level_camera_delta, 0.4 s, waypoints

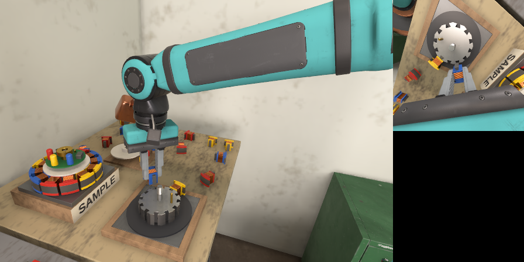R -85 319 450, 0 100 0, -89 0 -46, 20. Base. Camera 408, 3 42 91, 100 -6 0

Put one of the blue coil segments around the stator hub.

R499503501500500500480 B500500500
